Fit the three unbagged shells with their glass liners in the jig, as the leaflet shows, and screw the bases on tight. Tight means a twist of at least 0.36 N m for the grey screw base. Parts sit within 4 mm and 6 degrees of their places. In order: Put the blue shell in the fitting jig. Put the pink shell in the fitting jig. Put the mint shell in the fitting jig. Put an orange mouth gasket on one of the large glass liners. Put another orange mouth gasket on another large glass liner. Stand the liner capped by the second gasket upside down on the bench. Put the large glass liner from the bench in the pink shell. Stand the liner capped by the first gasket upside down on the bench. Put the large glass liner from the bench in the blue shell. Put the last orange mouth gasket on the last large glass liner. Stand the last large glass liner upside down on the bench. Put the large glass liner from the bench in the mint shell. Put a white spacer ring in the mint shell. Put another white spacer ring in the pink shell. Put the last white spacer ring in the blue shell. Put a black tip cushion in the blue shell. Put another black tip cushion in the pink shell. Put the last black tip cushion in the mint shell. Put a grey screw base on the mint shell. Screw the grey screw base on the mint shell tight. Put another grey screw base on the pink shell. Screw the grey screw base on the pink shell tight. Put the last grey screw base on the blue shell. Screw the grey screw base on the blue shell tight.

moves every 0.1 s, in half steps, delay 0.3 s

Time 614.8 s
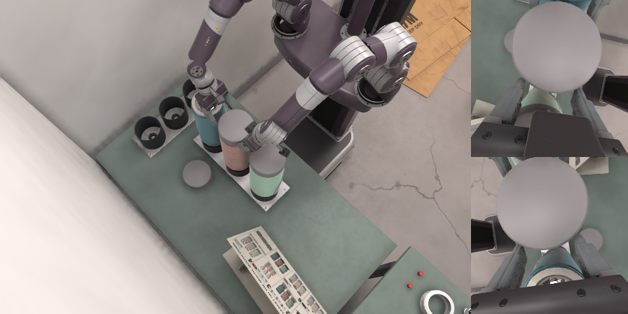C569 R477799397529591470429500430072e497697446 L498799376471591530571500570072e561703386

R509504495 L496504506
R509504495 L496504506
R508504494 L496504506
R509504495 L496504506
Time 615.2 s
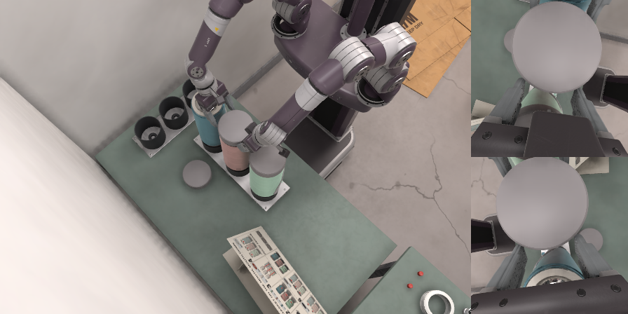C569 R477800397529591470428500430072e497697445 L498800375471591529571500570072e561703386

R509504495499502498500 L496502506501502502500
R512502496499506498500 L494500505501506502500
R512504496498508496500 L493502504503508501500
R513504498496508497500 L493502504504510503500
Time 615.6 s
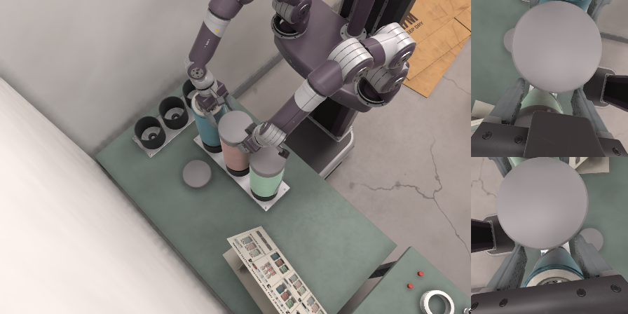C569 R477801397529591470428500430072e496698445 L498801375471591530571500570072e561704386

R513504498499510498500 L493502504502510504500
R512502496499508498500 L493500504501508502500
R510502497499506498500 L494500505501506502500
R510502497499504498500 L495500507501504502500
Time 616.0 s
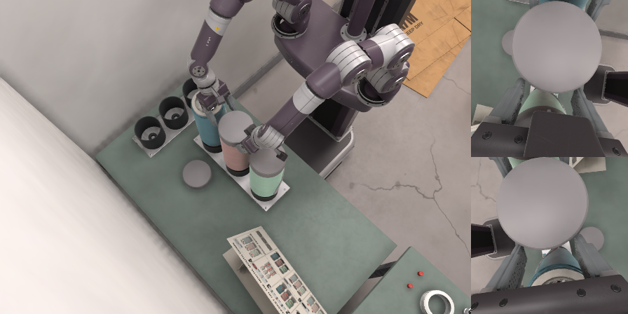C569 R478801397528591468424500435073e497697446 L497801375473591532576500566072e559705385

hold
hold
hold
hold
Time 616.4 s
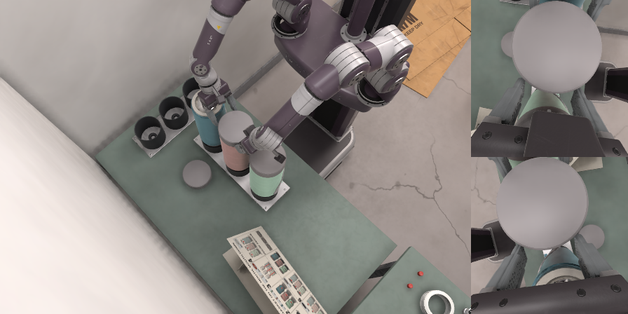C569 R478801398526591467422500438073e498696446 L497801374474591533578500562072e559706384

hold
R509502495499500498511 L496500506501500502511
R507500496 L496498506
R505500497 L498498505
R499496503 L504496498
R498496505 L507494496
R499496507 L507494496
